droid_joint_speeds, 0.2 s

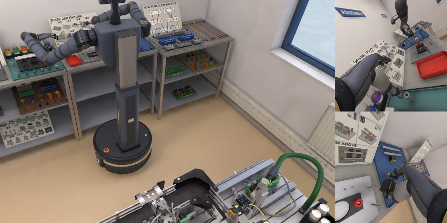R joints 97 16 -109 98 -108 103 -54, 514 -101 137, -13 -12 -98, 67 -75 0, 34, tips 14 21 124, 23 71 125, 6 71 125, -10 43 56, -22 42 50. L joints 38 39 -6 63 102 -91 -76, 581 328 142, 15 -48 -86, -25 83 -50, 96, tips 15 12 123, 21 -106 124, 4 -106 125, -13 -107 122, -28 -104 102. Torso joints 732. Base. Camera -1597 701 1247, 61 -45 -65, -53 -84 8

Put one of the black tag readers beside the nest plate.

[-0.05, -0.36, -0.05, -0.53, 0.34, 0.09, 0.38, 0.79, 0.000, 0.000, 0.000, 0.000, 0.000, 0.000, 0.000, 0.000, 0.000, 0.000, 0.000, 0.000, 0.000, 0.000, 0.000, -0.03, -0.02, 0.00, -0.02, -0.01, 0.02, -0.05, 0.00, 0.000, 0.000, 0.000, 0.000, 0.000, 0.000, 0.000, 0.000, 0.000, 0.000, 0.000, 0.000, 0.000, 0.000, 0.000, 0.027, 0.000, 0.000, 0.00]
